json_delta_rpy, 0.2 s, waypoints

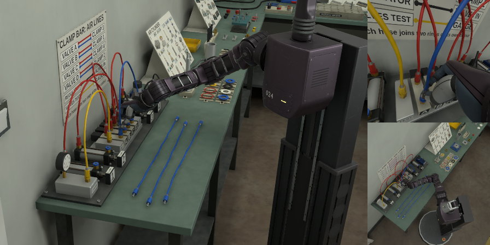R 420 -468 107, 50 2 -87, 5 -100 0, 0, tips 12 29 104, 14 46 105, 5 38 53, -8 36 47, -18 35 43. Base. Camera 1131 990 924, -50 -74 -45, -84 55 3

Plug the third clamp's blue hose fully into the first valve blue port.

{"arm": {"position": {"x": -0.6, "y": -0.1, "z": 1.6}, "rotation": {"roll": 0.0, "pitch": -0.1, "yaw": 0.0}, "thumb": {"thumb_x": 1.5, "thumb_y": 5.2, "thumb_z": -0.9}, "index": {"index_x": 0.9, "index_y": -5.3, "index_z": -1.0}, "middle": {"middle_x": 0.0, "middle_y": -0.5, "middle_z": 2.5}, "ring": {"ring_x": 0.0, "ring_y": -1.0, "ring_z": 2.6}, "little": {"little_x": 0.7, "little_y": -1.0, "little_z": 1.1}}, "base": {"forward": 0.0, "left": 0.1, "turn_left": 0.0}}
